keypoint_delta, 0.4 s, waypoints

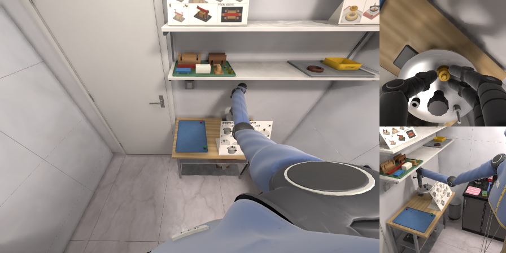R 438 774 986, 1 100 0, 82 -1 57, 20, tips 0 -22 177, 15 21 178, -15 21 178. Base. Head -26 44. Camera 951, 0 70 71, 100 0 0

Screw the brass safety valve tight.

R503500499523501480473501522t500499500i500501500m500501500 B500500500 E501500
